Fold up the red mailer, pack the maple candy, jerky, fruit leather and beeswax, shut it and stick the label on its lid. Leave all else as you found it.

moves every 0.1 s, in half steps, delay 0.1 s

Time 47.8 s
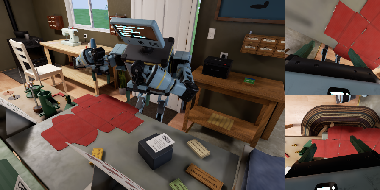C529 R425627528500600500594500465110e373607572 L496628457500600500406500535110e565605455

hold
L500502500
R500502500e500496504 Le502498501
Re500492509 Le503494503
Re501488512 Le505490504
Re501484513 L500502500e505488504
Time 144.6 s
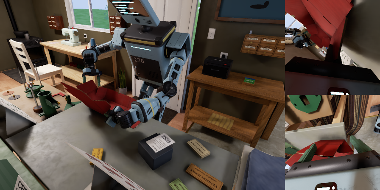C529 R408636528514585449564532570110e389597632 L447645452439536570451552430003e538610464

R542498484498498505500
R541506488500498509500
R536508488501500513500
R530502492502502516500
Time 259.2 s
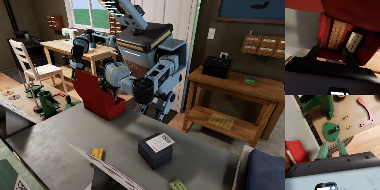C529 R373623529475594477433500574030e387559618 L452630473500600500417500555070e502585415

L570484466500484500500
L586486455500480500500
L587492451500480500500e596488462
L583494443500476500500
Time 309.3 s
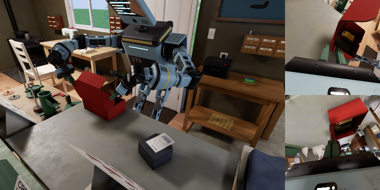C529 R394613484560570462561490578002e377565580 L460612442436573525525490596020e566585454

hold
hold
hold
L500500500500500500494
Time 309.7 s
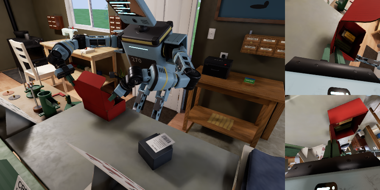C529 R394613484560570462561490578002e377565580 L458613443436573525525490596015e565586454

hold
L500500500500500500497
hold
L500500500500500500497
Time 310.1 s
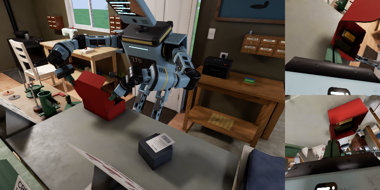C529 R394613484560570462561490578002e377565580 L458613443436573524525490596003e565586454

hold
hold
L502500501500500500504
hold
L500500500
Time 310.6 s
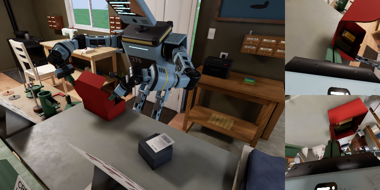C529 R394613484560570462561490578002e377565580 L458613443436573524525490596002e565586454

hold
hold
R501500503502506501500 L501500503500494500500
R503500503502516501500 L500500504500488500500
R506500507503524503500 L501500507501482498500
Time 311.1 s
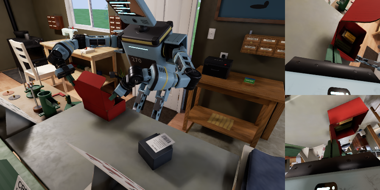C529 R395613485559571460564489576002e377564581 L458613443435573522522490597002e566586454

R507500510503530503500 L502500510499476497500
R507500508503532503500 L502498510499474497500
R509500509505532502500 L502498510499474497500
R509498509505534502500 L500498509500474496500
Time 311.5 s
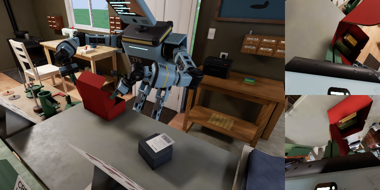C529 R396613486547572449580490559002e375561589 L459613445434574509504491600002e569585454

R509498509505534504500e501458522 L500500509500474496500
R510498507505532504500 L500500509500474496500
R511500505505532502500 L500500509500474496500e497488497
R511500505505534502500 L500500509500472496500
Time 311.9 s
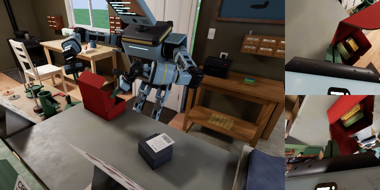C529 R399613488531574441592491537002e375553594 L458613448435576496484492598002e570584454

R511498505505534502500e510460498 L500500509500472496500
R512498503505534502500e510470493 L499500508500474496500
R510500502505532502500e509476491 L499500508500474496500
R506500501504520502500 L500500504
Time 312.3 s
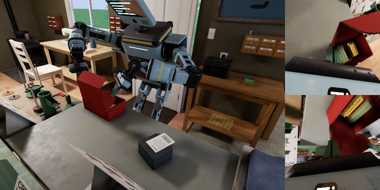C529 R402612488514576437599492513002e377545594 L458612450439577482464493593003e568583453

L502500501501494498500
hold
hold
R504500502504516502500e501498494 L499500502499488497500
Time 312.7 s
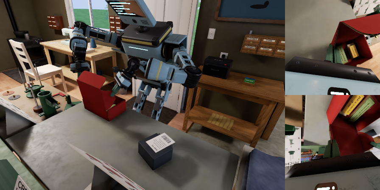C529 R402612488511577437599492508002e377543593 L458612450440577479460493591003e566583453

R510500502503530503500e501500487 L498500505497476497500
R511500500503534503500 L497500507497472497500
R511502500505534504500 L497502507499472497500
R512500499505534504500 L497500507500472496500
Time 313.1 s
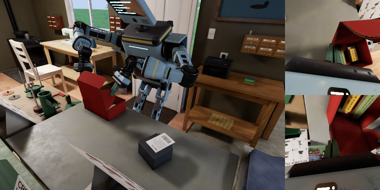C529 R404612488496578437599495487003e378543591 L457612452445578469446495584003e562582453

R510500498505534504500 L497498507500472496500
R510500498503534503500 L495498506498472495500
R510500498503534503500e520486454 L494500508497472497500
R511500496503536503500 L494500508499470497500
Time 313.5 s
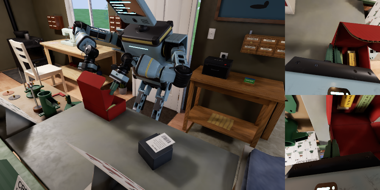C529 R407612488479579442593497463003e380542583 L456612454455579458430498571003e554582453

R511500496505536504500 L493500506500472496500
R511500496505534504500 L493500506498472495500
R509500495503532503500 L493500506497472497500
R506500496503528503500 L494500504499478497500
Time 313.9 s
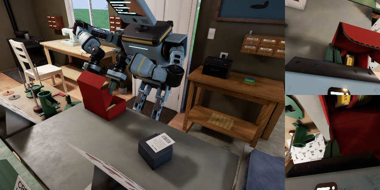C529 R410612486463579451581501441002e386540572 L454612456466579448417500555003e543582455

R503500497503520503500e523492469 L497500503499484497500
R503500499501512503500 Le485494500
R499500502
L501500498501498498500
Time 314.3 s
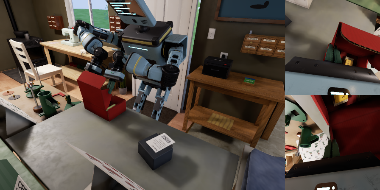C529 R411612486456579456573502432002e390539565 L453612456472578445412502547003e538582456

hold
L503500499500498500500
R502502505496502505500 L505502502497498503500
R504506511490502509500 L509504509490498507500
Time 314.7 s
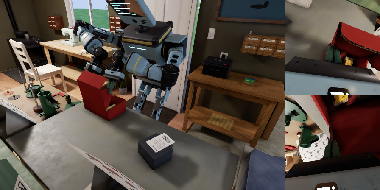C529 R411612486456578456573502432002e390539565 L453612457471578445412501547003e538582455

R507508514486502511500 L512508512487498510500
R508510517485502513500 L513510515484498511500
R509512519483502514500e506508487 L513512515481498513500
R511514520480502515500 L515514515478498514500
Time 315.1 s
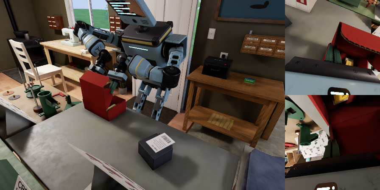C529 R413613488450568447573500432002e390540565 L455614459465569436412499547003e539584455

R511514520479502517500 L515514515478498514500
R511516520479502517500 L515514515478498514500e505514504
R509516519480502515500 L513516515481498513500
R508516517483502514500 L514516513481498513500
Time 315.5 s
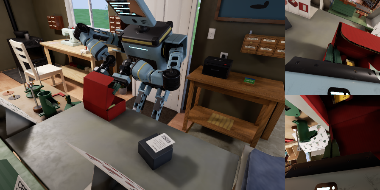C529 R416616492443552437573497432002e391544560 L458616463458552426412497547003e541588456

R506518516483502514500 L512518512481498513500
R507518514483502514500e517530468 L512516512481498513500
R505516513484502512500 L509516509484498512500
R504514511486502511500e506538483 L508514506485500509500e499510506
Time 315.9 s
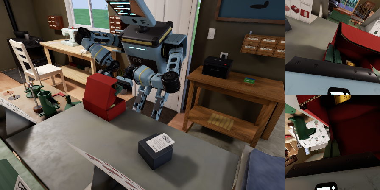C529 R418619495439537430574495433002e394550554 L460620466454537419412494548003e541593457

R501508507493502506500
L503504499499498502500
hold
hold
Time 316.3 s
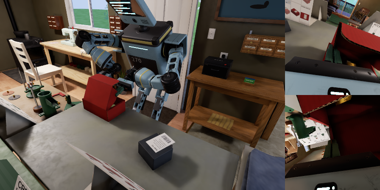C529 R418620496438531428574495433002e395555552 L460621467452531418413494549003e541594458

R499512506492500507500e497536497 L506510501490498507500
R504520511482498516500e500566491 L511520505480500511500
R505526513478498519500e503576488 L512524508476502514500
R508528512482498516500e498582499 L509522509479502513500e504534511
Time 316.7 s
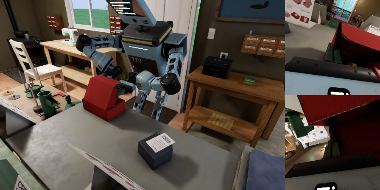C529 R419623497437519425576495435002e395562551 L461623468449520416414494551003e541596459

R515528507487496510500e471622544 L507520508484500511500
R503518508490500507500e455646591 L505512504489500506500e510528511
R492512512492500507500e469606580 L502510505491502505500
R493512510494500508500e488552541 L502510505492502503500e511522509
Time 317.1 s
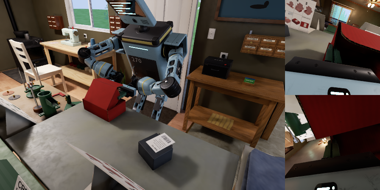C529 R420626499437505423577494437002e390586559 L463627469447505415415494553002e542603461

R498512505495500506500e499530517 L504510502494500504500
R498510504495502506500 L504510500494500504500e511522509
R497508503497502503500e503518508 L503506499497500503500
hold
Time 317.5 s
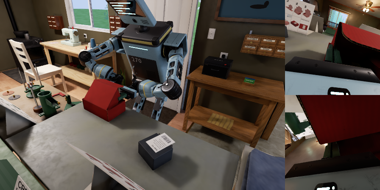C529 R420628500438498422578496438002e389594565 L463629469446498416416494554002e544607463

hold
R500500500500500500500
hold
hold
hold
R500500500500500500500
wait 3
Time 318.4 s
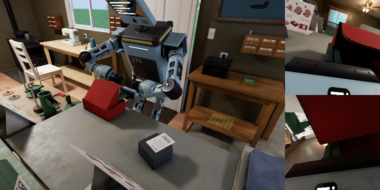C529 R420628500438498422578496438002e389595566 L463629469446499416416494554002e545607463

hold
R500500500500500500516
hold
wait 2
R505502509498502499500
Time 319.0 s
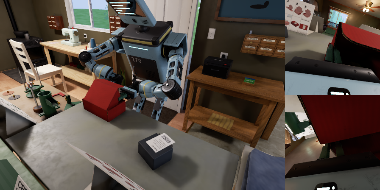C529 R420628500438498421578496438018e389595566 L463629469446499416416494554002e545607463

R515504524e504526511
R523504537e503542528
R523498547501500498500e499552546
R505492548503500497500e488542565
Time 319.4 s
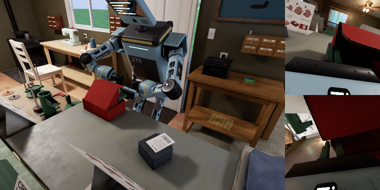C529 R423629504437498422578495438018e390600568 L463629469446498416416494554002e545607463

R475488541504498495500e471518585
R456480524509496491500e463492588
R455476502514496484500e466478572
R463468485517494481500
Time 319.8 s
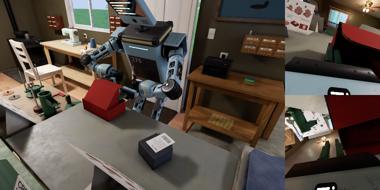C529 R419626513438505421578494438018e384604585 L463629469446498416416494554002e545607463

R468466479518492480500
R471466476519492478500
R473468477521494479500
R481468478521492479500
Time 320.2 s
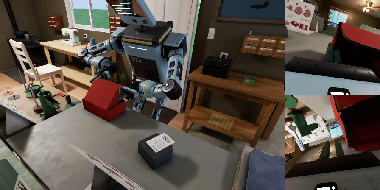C529 R412619509445525420580490441018e378594594 L463629469446498416416494554002e545607463

R491472476519492478500
R495474476519494478500
R499474478521494479500
R501474478521492479500
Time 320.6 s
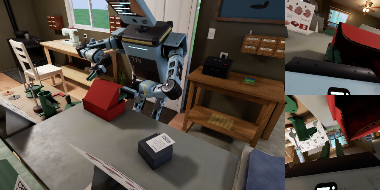C529 R409612504455545423581485444018e375584596 L463629469446498416416494554002e545607463

R501474478521492479500e496456494
R501476478521492479500
R503476479519492478500
R509482480520492476500
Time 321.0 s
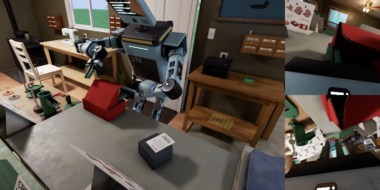C529 R409606499468562429582481446018e374575594 L463629469446499416416494554002e545607463

R518488480521492479500
R524498480521494479500
R527502479519494478500
R529504480519492478500
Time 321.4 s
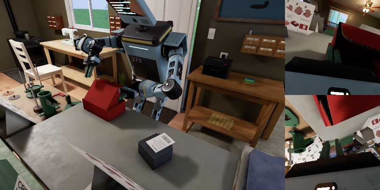C529 R413604495483577438581475447018e375571589 L463629469446498416416494554002e545607463

R529504480521492479500e509488465
R529502480521494479500
R529502478519494478500
R534506478519492478500
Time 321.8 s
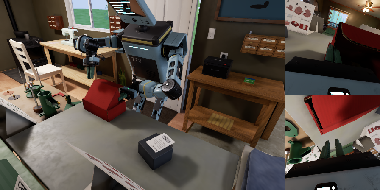C529 R419604490500587450579469447018e377569581 L463629469446498416416494554002e545607463

R539512476518492480500
R545520472516494483500
R549528469514496484500
R541532477509498489500
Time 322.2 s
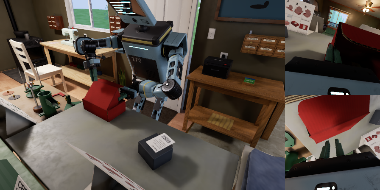C529 R428607485516591463577465446018e381571571 L463629469446498416416494554002e545607463

R521530492504498495500
R506520501
hold
R500502500
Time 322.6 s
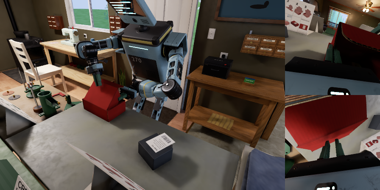C529 R433613482522592468576463446018e384575566 L463629469446498416416494554002e545607463

hold
hold
L500500500500498500516
hold
hold
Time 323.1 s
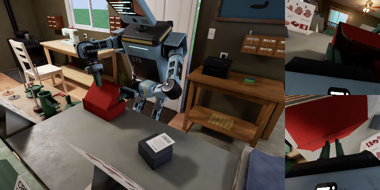C529 R433613482522592467576463446018e384575566 L463629469447498416416495553011e545607463

hold
L507500510e505512502
Re498494499 L516500523e516526509
L527498534e528538517
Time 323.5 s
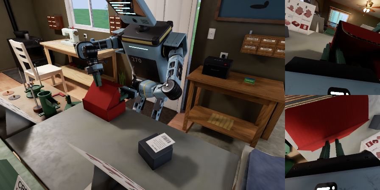C529 R433613482522592467576463446018e384575566 L464629471447499415416494553018e545608464

L536496536500502500500e539542522
L543492521503504497500e559532515
L543484491505506494500e582510504
L534484478502506495500e573496498
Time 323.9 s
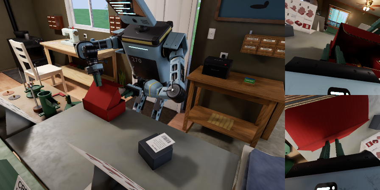C529 R433613482522592467576463446018e384574566 L473627476445501417417495555018e554616467

L516494488
L503498497
hold
hold
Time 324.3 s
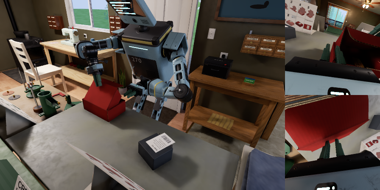C529 R433613482522592467576463446018e384574566 L476626474443503418418496557018e564616467

L498488486506506492493
L495474472511514485500
L493466466513518482500
L492464470513520480496
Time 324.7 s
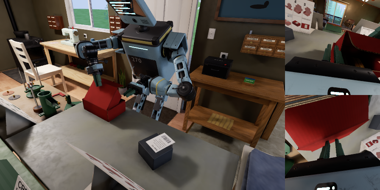C529 R433613482522592467576463446018e384574566 L475622470438511422421499562011e567611464

L490464474515520481500
L488464477515518481497
L489466486513518480500e519434478
L489466500513520482500
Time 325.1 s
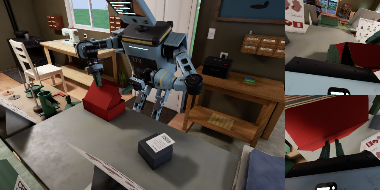C529 R433613482521592467576463446018e384574566 L473614464431529434431503573000e574597458

L490466509513520482500
L490466513515518481500
L488466517515518481500
L489468519513518480500
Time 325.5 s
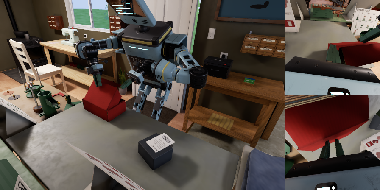C529 R433613482521592467576463446018e384574566 L471607466428546448443504582000e576584455

L487474525513518480500e483450490
L480480535513516482500
L473492549511514485500
L466502561510514487500
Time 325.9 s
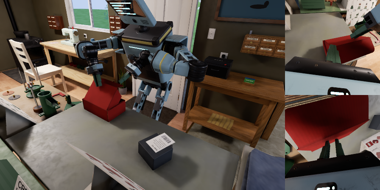C529 R433613482521592467576463446018e384574566 L467601473429560462455503589000e572574453

L462506566510514487500e424486494
L460510565508512486500
L463522558507508490500
L470532548504504495500
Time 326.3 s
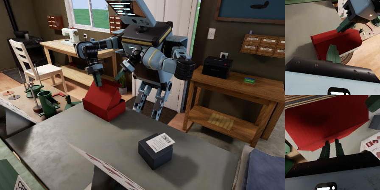C529 R433613482521592467576463446018e383574566 L459603487433569473464501593000e556571451

L478532534
L488524521
L496514509500502500500
hold
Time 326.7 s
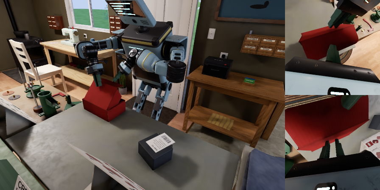C529 R433613482521592467576463446018e383574566 L454609494433570475465500594000e545576453

hold
hold
R502502501 L498508499
R503504503 L496518498
